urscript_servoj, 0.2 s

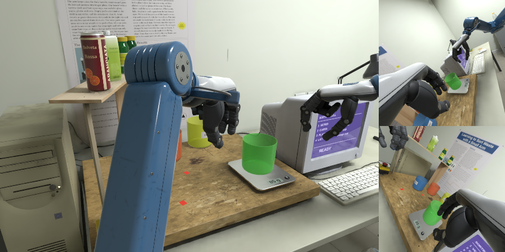R joints 49 50 -43 138 45 -75 42, 615 -106 226, 25 18 -95, 82 48 30, 40, tips 22 36 176, 33 97 178, 9 97 178, -14 57 94, -31 56 84. L joints 22 44 14 133 87 -88 -8, 555 279 302, 23 -31 -92, -56 73 -39, 27, tips 21 -42 176, 34 -91 178, 8 -91 178, -14 -57 93, -31 -55 84. Torso joints 306. Camera 51 577 542, 86 -37 -35, -39 -92 -1
servoj([0.8508, 0.8646, -0.7508, 2.4106, 0.7931, -1.3062, 0.7258]) # right
rq_move(180) # right
set_thumb([0.022, 0.036, 0.176]) # right
set_index([0.033, 0.097, 0.178]) # right
set_middle([0.009, 0.097, 0.178]) # right
set_ring([-0.014, 0.057, 0.094]) # right
set_little([-0.031, 0.056, 0.084]) # right
servoj([0.3812, 0.7610, 0.2426, 2.3179, 1.5227, -1.5277, -0.1382]) # left
rq_move(204) # left
set_thumb([0.021, -0.042, 0.176]) # left
set_index([0.034, -0.091, 0.178]) # left
set_middle([0.008, -0.091, 0.178]) # left
set_ring([-0.014, -0.057, 0.093]) # left
set_little([-0.031, -0.055, 0.084]) # left
set_torso([0.306])

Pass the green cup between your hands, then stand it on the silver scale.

halt
